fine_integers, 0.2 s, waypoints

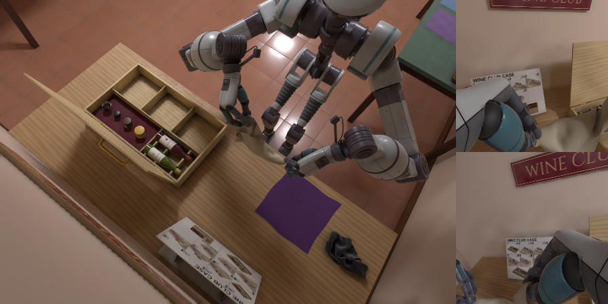R 667 -31 1304, 1 69 -73, 100 -1 0, 0, tips 21 50 153, 30 64 155, 6 61 152. L 660 170 1221, -4 -52 -85, -100 8 0, 0, tips 16 -52 151, 30 -57 153, 7 -62 154. Base. Camera 1156 166 2197, -36 -18 -91, -59 80 8
66681,-3091,130433,-17859,-17704,-7135,0,2092,5024,15303,2988,6377,15525,578,6138,15228,65997,17035,122107,18275,-19741,5144,0,1623,-5242,15125,2961,-5729,15295,720,-6219,15437,0,0,0

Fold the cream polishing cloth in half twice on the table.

66624,-2582,131769,-17911,-17761,-7041,0,2626,8737,13486,2847,3626,14215,669,5271,14740,66144,15406,120117,18003,-19219,5819,0,2547,-8297,13650,2807,-3717,14238,685,-5089,14782,-4,-23,-1
